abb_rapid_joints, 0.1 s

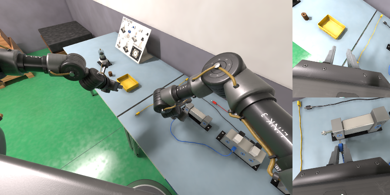R joints 91 -14 -137 85 -74 -20 54, 566 -110 55, 50 -41 -77, -63 -78 1, 14. L joints 95 52 -114 117 -39 -35 -53, 593 278 177, 64 -17 -75, -25 -97 0, 34. Torso joints 779. Base. Head 12 50. Camera 127 15 671, 64 13 -76, 20 -98 0
T_ROB_R: MoveAbsJ [91.1,-14.0,-137.5,84.6,-74.1,-20.2,53.6], vmax, fine, tool0;
T_ROB_R: g_MoveTo 14.4;
T_ROB_L: MoveAbsJ [95.5,51.6,-113.7,116.8,-39.0,-34.7,-52.5], vmax, fine, tool0;
T_ROB_L: g_MoveTo 34.4;
Set_torso [778.8];
Set_base [0.0,0.0,0.0];
Set_head [11.5,49.5];

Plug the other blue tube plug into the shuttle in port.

T_ROB_R: MoveAbsJ [90.4,-12.8,-136.9,83.5,-73.9,-21.3,51.6], vmax, fine, tool0;
T_ROB_R: g_MoveTo 0.0;
T_ROB_L: MoveAbsJ [95.6,51.6,-113.6,116.8,-39.2,-34.6,-52.4], vmax, fine, tool0;
Set_head [11.4,49.5];
